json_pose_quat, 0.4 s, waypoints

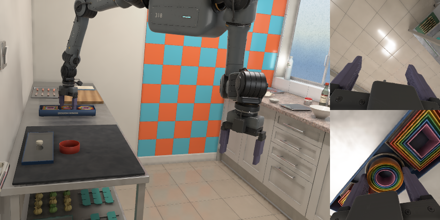R 64 -703 42, 1 0 -100, 33 -95 1, 72. L 274 421 190, 0 0 -100, 0 -100 0, 94. Base. Camera 1080 726 524, -78 -57 -26, -61 79 9
{"right": {"position": [0.064, -0.703, 0.042], "rotation": [0.003, 0.986, 0.165, 0.006], "gripper": 0.072}, "left": {"position": [0.274, 0.421, 0.190], "rotation": [0.000, -1.000, 0.000, 0.000], "gripper": 0.094}, "base": [0.000, 0.000, 0.000]}

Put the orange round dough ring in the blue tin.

{"right": {"position": [0.064, -0.704, 0.039], "rotation": [0.000, 0.986, 0.165, 0.003], "gripper": 0.071}}
